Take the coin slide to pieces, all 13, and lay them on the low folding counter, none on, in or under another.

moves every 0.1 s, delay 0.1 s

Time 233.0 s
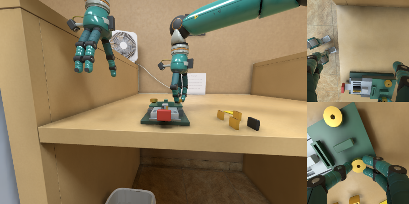C508 R523513360500600500540500592017t500482645i512516647m488516646e583449316 L464491337500600500512500599126t500575645i512426647m488426647e427427272 E482508

R500499500500449500500t500509496i500490496m500492497
R500499500500450500500t500511496i500489496m500491497e499501501
R500499499500459500500t500513495i500488496m500490496
R500499499500471500500t500509497i500492497m500493498
R500499499500484500500t500510497i500490497
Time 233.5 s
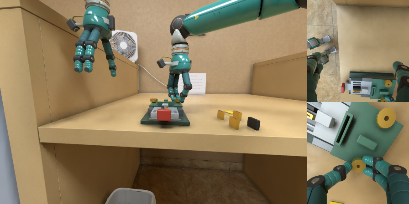C508 R523513360500600500455500589017t500482645i512516647m488516646e583450316 L464491337500600500512500599126t500575645i512426647m488426647e427427272 E482508

Rt500511496i500489496m500491497
Rt500513495i500488496m500489496
hold
Rt500510496i500491497m500492497
Rt500503499i500497499m500497499
Rt500499500i500501500m500501500
Rt500498500i500502500m500502500
Rt500497500i500503500m500503500
Rt500497500i500503500m500503500
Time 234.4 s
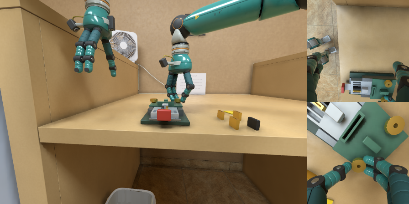C508 R523513360500600500443500582021t500480645i512518647m488518647e583451316 L464491337500600500512500599126t500575645i512426647m488426647e427427272 E482508

Rt500498500
Rt500500499
R500501500500502500500t500499500i500502500m500502500
R500500500500511500500
R500500500500522500500t500499501
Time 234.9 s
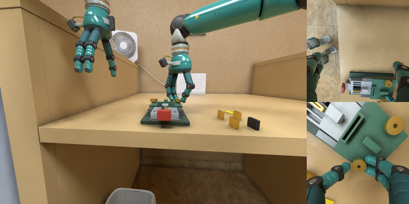C508 R523513360500600500446500584027t500477645i512522647m488522647e583451316 L464491337500600500512500599126t500575645i512426647m488426647e427427272 E482508

R500499500500535500500
R499499500500546500500e497495500
R499499500500551500500
R499499500500552500500
R499499500500552500500
